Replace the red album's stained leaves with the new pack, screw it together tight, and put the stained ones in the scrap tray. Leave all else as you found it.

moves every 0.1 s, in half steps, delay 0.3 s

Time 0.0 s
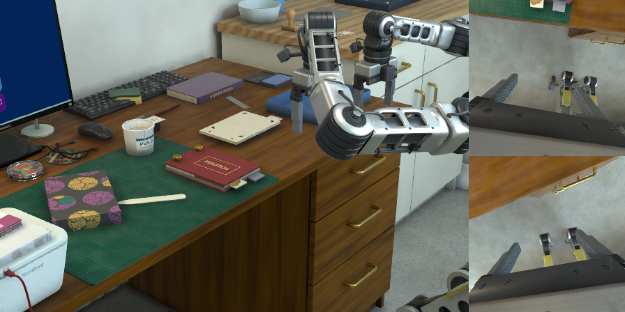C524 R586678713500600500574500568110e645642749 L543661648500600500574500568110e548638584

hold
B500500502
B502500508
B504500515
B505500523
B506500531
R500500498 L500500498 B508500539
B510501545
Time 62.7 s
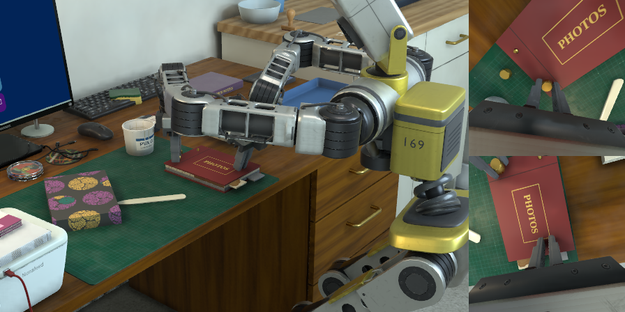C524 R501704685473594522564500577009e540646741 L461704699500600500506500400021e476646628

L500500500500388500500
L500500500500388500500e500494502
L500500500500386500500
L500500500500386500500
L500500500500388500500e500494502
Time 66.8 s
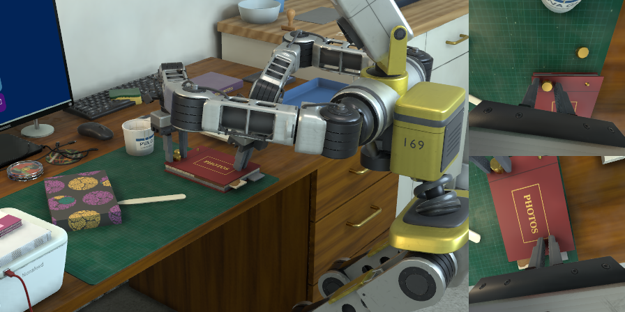C524 R501704685473594522564500577009e540646741 L461704699500600500586500552031e477644628

L500500500500614500500e500502500
L500500500500612502500
L498498500500612502500
L498500500500612500500e500502500
L500500500500612500500
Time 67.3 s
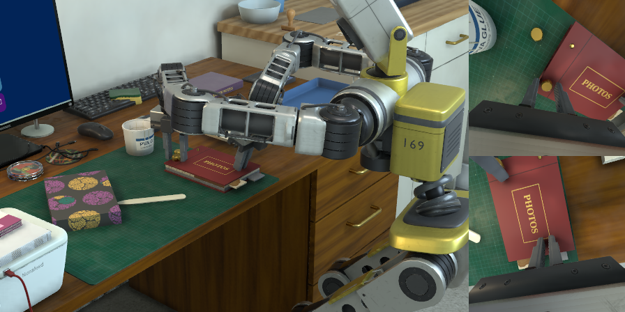C524 R501704685473594522564500577009e540646741 L461704699500600500588500452031e476645628

L500500500500612500500
L500502500500612500500e500502500
L500502500500614500500
L500500502500614500500
L500500500500612500500e500502500
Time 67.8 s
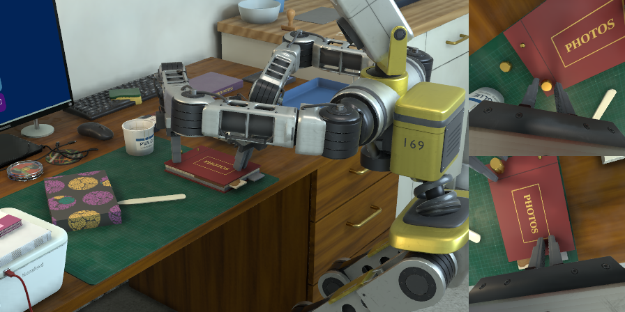C524 R501704685473594522564500577009e540646741 L461704699500600500503500400031e476646628

L498500500500608500500
L498500500500594500500
L500502500500574500500
L500500500500542500500
hold
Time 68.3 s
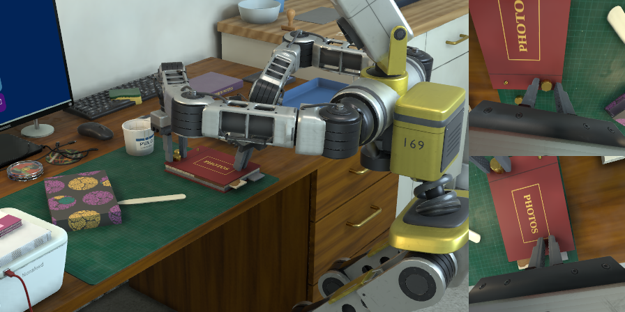C524 R501704685473594522564500577009e540646741 L461703699500600500416500445031e476647628

hold
L500500500500500500469
hold
hold
hold
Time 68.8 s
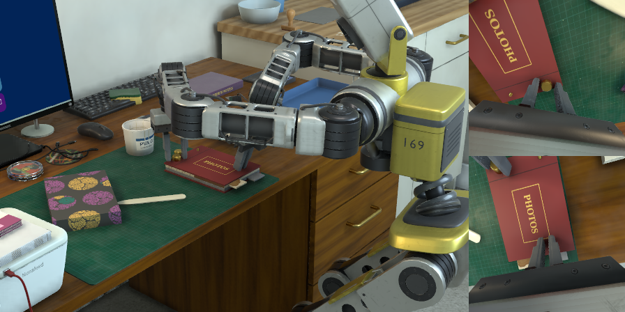C524 R501704685473594522564500577009e540646741 L461704699500600500405500469031e476647628

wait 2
L498502500500472500500e500492500
L498502500500440500500
L498500500500414500500
L498500500500396500500
L498500500500390500500e502494498
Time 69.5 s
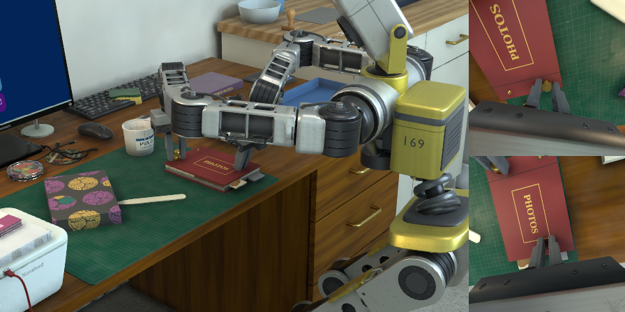C524 R501704685473594522564500577009e540646741 L461703699500600500410500456021e476647628

L498500500500388500500
L498500500500386500500
L498500500500386500500e500494500
L498500500500388500500
L498500500500388500500
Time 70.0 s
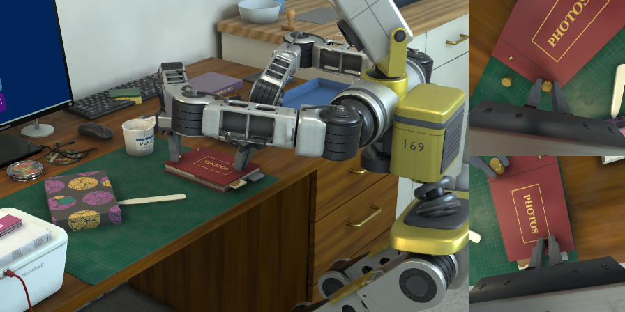C524 R501704685473594522564500577009e540646741 L461703699500600500485500401021e477646628

L498500500500388500500e500494500
L500500500500388500500
L500500500500386500500
L500500500500386500500e500494502
L500500500500388500500
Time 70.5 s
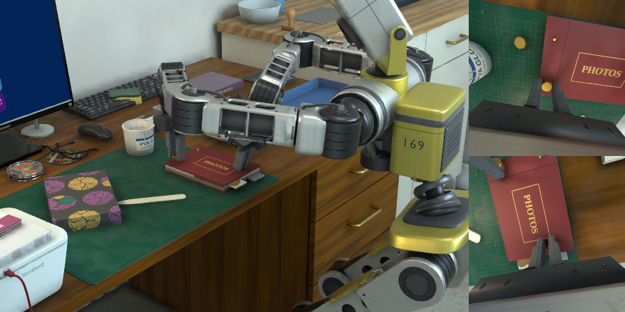C524 R501704685473594522564500577009e540646741 L461703699500600500578500437021e476645628

L500500500500388500500
L500500500500388498500e500494502
L500500500500388498500
L500502500500388500500
L500502500500386500500e502494500
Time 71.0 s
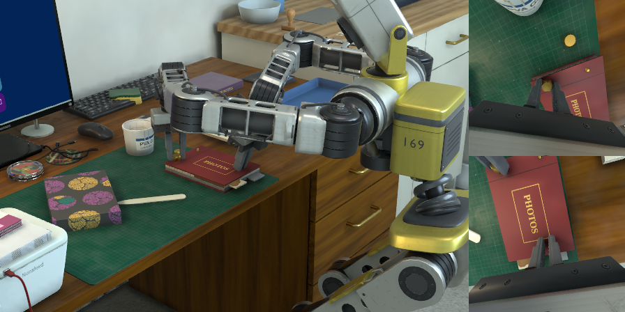C524 R501704685473594522564500577009e540646741 L461703699500600500593500536021e477644628

L500502500500386498500
L500500500500388498500
L500500500500388500500e500492500
L500500500500388500500
L500500500500388500500e502490502
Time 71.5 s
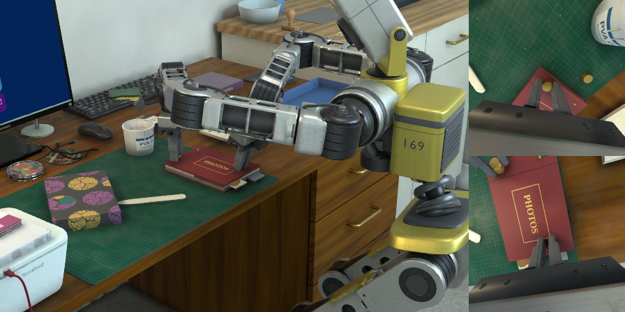C524 R501704685473594522564500577009e540646741 L461703699500600500515500599021e477643628

L500500500500386500500
L500500500500386500500
L500500500500390500500e500490502
L500500500500406500500
L500500500500428500515
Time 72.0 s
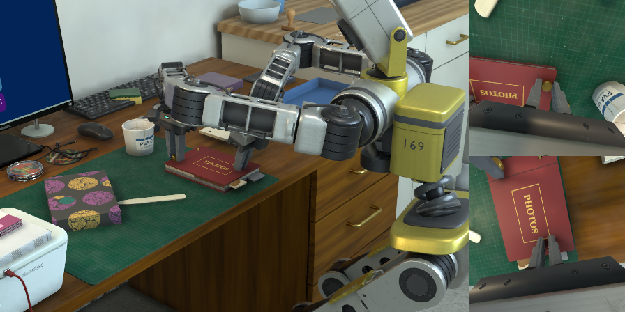C524 R501704685473594522564500577009e540646741 L461703699500600500422500563021e477641629

L500500500500458500510
hold
hold
hold
hold
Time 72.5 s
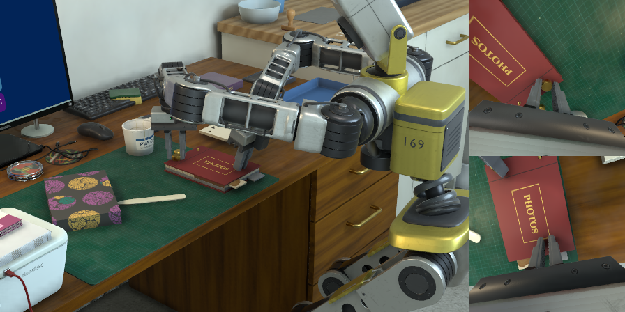C524 R501704685473594522564500577009e540646741 L461703699500600500400500503021e477640629

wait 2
L500502500500528500500
L500502500500558500500
L500502500500586500500e500502500
L498500500500602500500
L500498500500610500500
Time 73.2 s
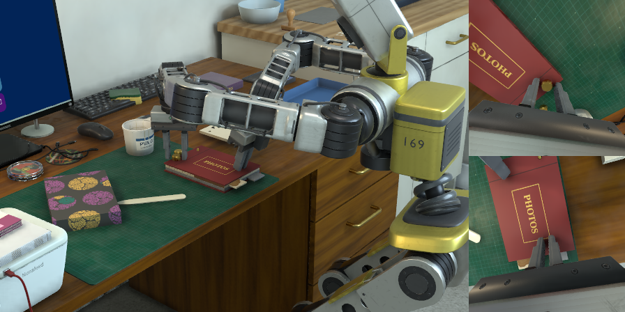C524 R501704685473594522564500577009e540646741 L461703699500600500401500517031e477640629

L500500500500612500500e498506500
L500502500500614500500
L498500500500614500500
L498502500500612500500e500504502
L498502500500612500500
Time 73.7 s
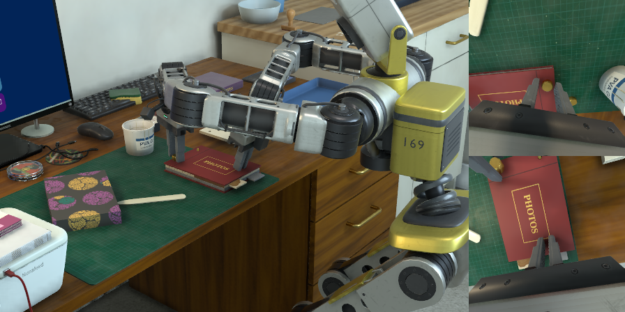C524 R501704685473594522564500577009e540646741 L461703699500600500458500591031e477641628

L500500502500612500500
L500500500500612500500e500504498
L500500500500612500500
L500500500500612500500
L500502500500612500500e500502500
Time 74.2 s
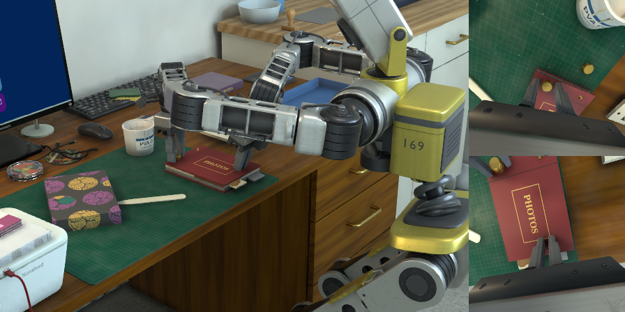C524 R501704685473594522564500577009e540646741 L461703699500600501557499582031e477643628

L500500500500614502500
L500500500500614502500
L500502500500612500500
L500502500500612500500e500502500
L500500500500612500500
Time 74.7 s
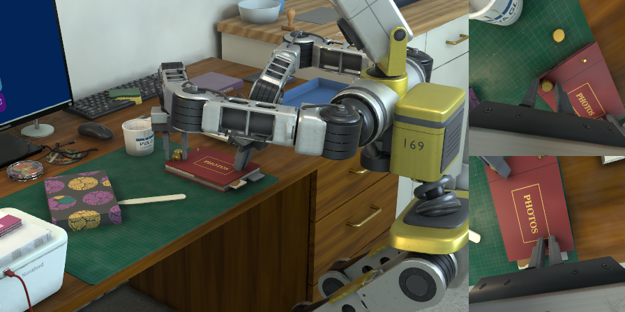C524 R501704685473594522564500577009e540646741 L461703699500600501600500492031e477644628

L500500500500612500500
L500502500500612500500e500502500
L500500502500614502500
L500500502500614502500
L500502500500612500500e500502500
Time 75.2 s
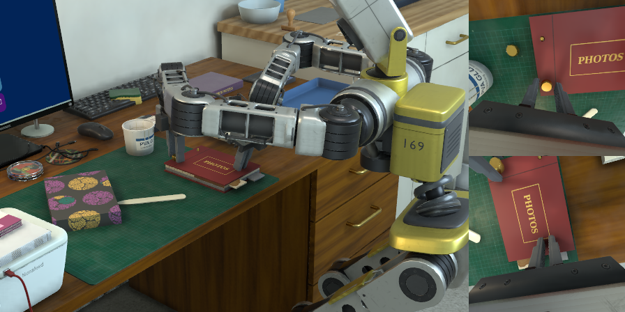C524 R501704685473594522564500577009e540646741 L461704699501600500543500410031e476646628

L498502500500612500500
L498500500500612500500
L500502500500610500500e500502500
L500502500500594500500
L500500500500572500500
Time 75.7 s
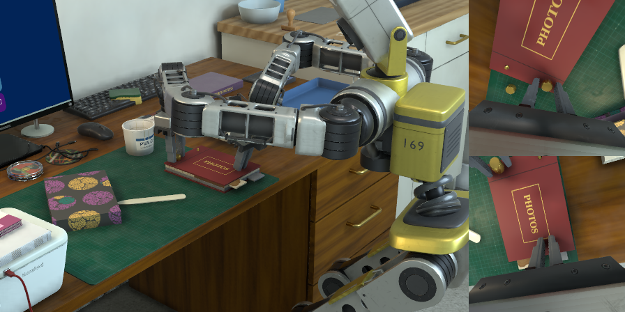C524 R501704685473594522564500577009e540646741 L461704699500600500444500417031e476646628

L500500500500542500500
hold
hold
L500500500500498500469
hold
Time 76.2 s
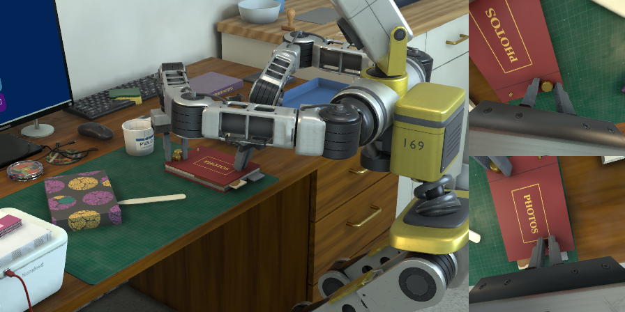C524 R501704685473594522564500577009e540646741 L461704699500600500405500469031e476647628

hold
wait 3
L500500500500472500500
L500502500500442500500
L500500500500416500500e500494500
L500500500500398500500
